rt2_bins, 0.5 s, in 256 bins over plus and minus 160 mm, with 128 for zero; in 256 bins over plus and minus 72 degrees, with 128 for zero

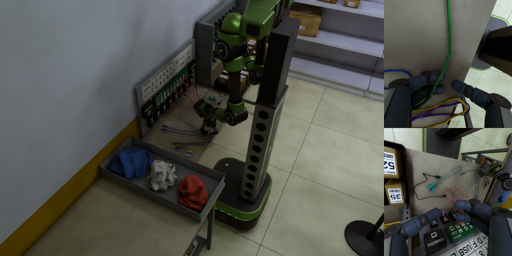R 300 -322 314, 10 46 -88, -24 87 43, 22, tips 0 -20 129, 12 19 131, -12 19 131. L 222 118 10, 3 2 -100, -99 -17 -4, 10, tips 0 14 130, 12 -13 131, -12 -13 130. Base. Camera -434 1564 1490, 35 -66 -67, -88 -48 1

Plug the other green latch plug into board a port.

0 128 128 128 128 128 128 209 128 128 128 128 128 128 128 128 128 128 128 128 128 128 128 148 128 146 132 128 110 132 128 104 132 128 128 128
